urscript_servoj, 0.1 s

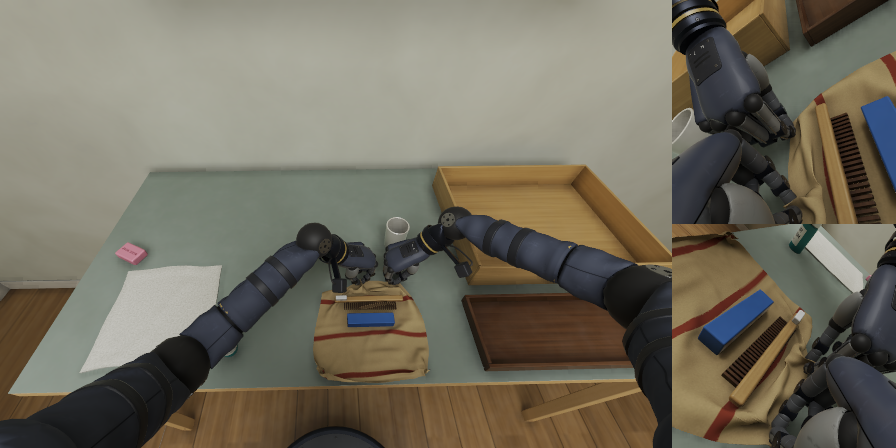R joints 58 39 -85 72 111 -56 -82, 512 -156 12, 0 2 -100, -15 99 2, 0, tips 16 43 121, 18 52 122, 7 43 67, -9 40 60, -21 39 54. L joints 31 6 -45 78 -135 64 148, 510 -63 20, 1 -2 -100, -33 95 -2, 0, tips 16 -39 123, 18 -54 124, 7 -45 63, -10 -43 56, -22 -42 51. Torso joints 805. Base. Head 0 49. Camera 128 0 674, 66 0 -75, 0 -100 0
servoj([1.0130, 0.6730, -1.4767, 1.2599, 1.9379, -0.9841, -1.4283]) # right
rq_move(255) # right
set_thumb([0.016, 0.043, 0.121]) # right
set_index([0.018, 0.052, 0.122]) # right
set_middle([0.007, 0.043, 0.067]) # right
set_ring([-0.009, 0.040, 0.060]) # right
set_little([-0.021, 0.039, 0.054]) # right
servoj([0.5496, 0.1071, -0.7883, 1.3668, -2.3549, 1.1192, 2.5860]) # left
rq_move(255) # left
set_thumb([0.016, -0.039, 0.123]) # left
set_index([0.018, -0.054, 0.124]) # left
set_middle([0.007, -0.045, 0.063]) # left
set_ring([-0.010, -0.043, 0.056]) # left
set_little([-0.022, -0.042, 0.051]) # left
set_torso([0.805])
set_base([0.000, 0.000, 0.0000])
set_head([-0.0006, 0.8500])

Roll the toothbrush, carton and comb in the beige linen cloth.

servoj([1.0116, 0.6678, -1.4767, 1.2535, 1.9376, -0.9839, -1.4299]) # right
set_thumb([0.017, 0.052, 0.118]) # right
set_index([0.019, 0.043, 0.119]) # right
set_middle([0.007, 0.043, 0.064]) # right
set_ring([-0.010, 0.041, 0.058]) # right
set_little([-0.021, 0.040, 0.053]) # right
servoj([0.5505, 0.1063, -0.7881, 1.3643, -2.3540, 1.1188, 2.5848]) # left
rq_move(254) # left
set_thumb([0.017, -0.054, 0.117]) # left
set_index([0.019, -0.039, 0.118]) # left
set_ring([-0.010, -0.042, 0.056]) # left
set_little([-0.021, -0.042, 0.051]) # left
set_base([0.000, 0.000, 0.0006])
